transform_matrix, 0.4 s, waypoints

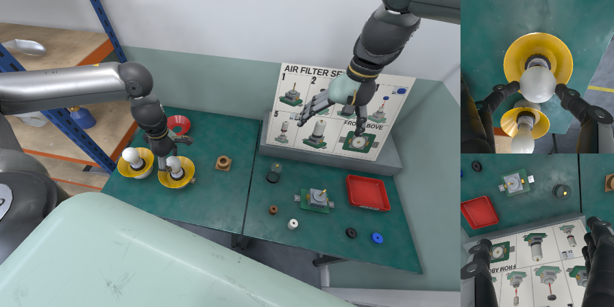R 556 -89 1113, 0 0 -100, 0 100 0, 126, tips 0 -75 145, 23 74 147, 0 74 147, -23 74 147. L 375 352 931, 0 0 -100, -97 -26 0, 48, tips 0 34 145, 23 -100 131, 0 -32 147, -23 -102 129. Base. Camera 122 29 1491, 53 21 -82, 37 -93 0
right matrix: -1.000 0.000 -0.002 0.556 0.000 1.000 -0.003 -0.089 0.002 -0.003 -1.000 1.113; gripper: 0.126; thumb: 0.000 -0.075 0.145; index: 0.023 0.074 0.147; middle: 0.000 0.074 0.147; ring: -0.023 0.074 0.147
left matrix: 0.258 -0.966 0.000 0.375 -0.966 -0.258 0.001 0.352 -0.001 -0.001 -1.000 0.931; gripper: 0.048; thumb: 0.000 0.034 0.145; index: 0.023 -0.100 0.131; middle: 0.000 -0.032 0.147; ring: -0.023 -0.102 0.129
base: 0.000 0.000 0.000

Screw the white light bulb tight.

right matrix: -1.000 0.000 -0.001 0.557 0.000 1.000 -0.002 -0.090 0.001 -0.002 -1.000 1.113
left matrix: 0.258 -0.966 0.001 0.374 -0.966 -0.258 0.001 0.353 -0.001 -0.001 -1.000 0.931; gripper: 0.033; thumb: 0.000 0.030 0.145; index: 0.023 -0.098 0.133; middle: 0.000 -0.021 0.145; ring: -0.023 -0.097 0.133
